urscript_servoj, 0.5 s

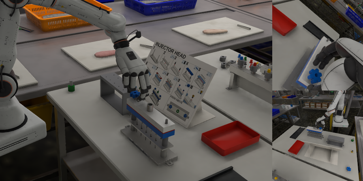R joints 21 8 110 -62 71 78, 498 -302 1048, 0 0 -100, -13 -99 0, 58, tips 21 27 176, 34 106 178, 9 106 178, -14 57 94, -31 56 84. Torso joints 531. Base. Camera -518 -1332 1811, 62 63 -46, 72 -69 4
servoj([0.3667, 0.1324, 1.9257, -1.0794, 1.2400, 1.3622])
rq_move(147)
set_thumb([0.021, 0.027, 0.176])
set_index([0.034, 0.106, 0.178])
set_middle([0.009, 0.106, 0.178])
set_ring([-0.014, 0.057, 0.094])
set_little([-0.031, 0.056, 0.084])
set_torso([0.531])
set_base([0.000, 0.000, 0.0000])

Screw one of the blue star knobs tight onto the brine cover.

servoj([0.4261, 0.0229, 2.0556, -0.9858, 0.9130, 1.1426])
rq_move(146)
set_little([-0.030, 0.055, 0.084])
